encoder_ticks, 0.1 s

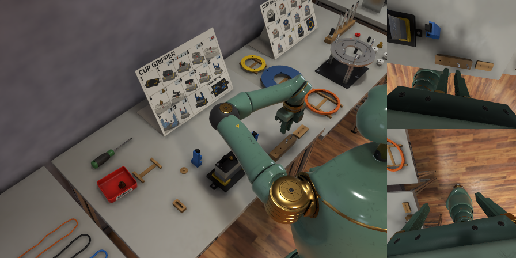R joints 143 84 -113 131 -119 129 -128, 330 -360 233, 0 0 -100, -77 -64 0, 110. L joints 102 19 -93 101 -121 107 75, 447 35 134, -1 1 -100, 45 -89 -1, 15. Torso joints 306. Base. Camera -325 598 1184, 62 -17 -76, -26 -97 0
3673,3002,761,3540,696,3517,589,110,3208,2263,992,3193,674,3263,2896,15,306,0,0,2048

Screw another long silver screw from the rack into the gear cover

3673,3002,761,3540,697,3516,590,110,3167,2221,998,3154,633,3260,3055,15,306,0,0,2048
